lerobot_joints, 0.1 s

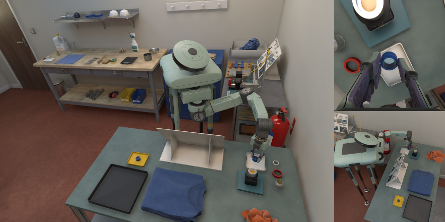R joints -84 109 80 100 68 94 -145, 651 240 961, 2 -4 -100, -81 -58 1, 32. Torso joints 617. Base. Camera 1422 -311 1977, -80 6 -59, 15 98 -11
{"j1.pos": -83.7, "j2.pos": 108.7, "j3.pos": 80.2, "j4.pos": 99.9, "j5.pos": 68.0, "j6.pos": 94.2, "j7.pos": -144.7, "grip.pos": 27, "t1.pos": 617.3, "forward.pos": 0.0, "left.pos": 0.0, "turn_left.pos": 0.0}

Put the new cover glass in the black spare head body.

{"j1.pos": -78.0, "j2.pos": 110.7, "j3.pos": 79.2, "j4.pos": 94.2, "j5.pos": 65.7, "j6.pos": 95.3, "j7.pos": -145.9, "grip.pos": 16, "t1.pos": 617.2, "forward.pos": -0.1, "left.pos": -0.1, "turn_left.pos": 0.0}
